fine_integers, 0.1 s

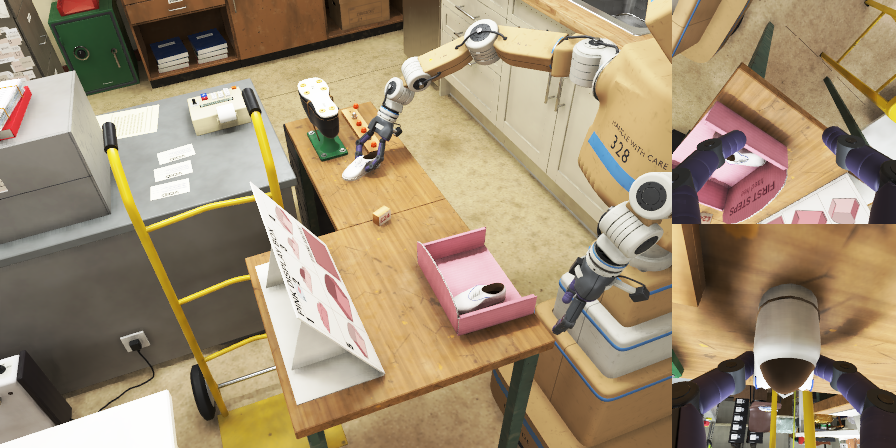R 513 -599 25, 60 16 -79, -26 97 0, 36, tips 0 -27 145, 0 26 146. L 405 197 177, 18 -18 -97, 73 69 1, 60, tips 0 39 146, 0 -38 147. Base. Camera 930 716 1026, -17 -73 -67, -94 31 -10
51257,-59938,2480,-3214,24593,1132,3605,0,-2652,14548,0,2613,14585,40503,19670,17653,11477,26584,-1384,6008,0,3866,14613,0,-3802,14684,0,0,0

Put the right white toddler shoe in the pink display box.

50924,-59992,2919,-3217,24595,1141,2146,0,-1394,14230,0,839,14077,40494,19672,17655,11472,26578,-1399,6043,0,3897,14629,0,-3844,14730,-1,-4,-4
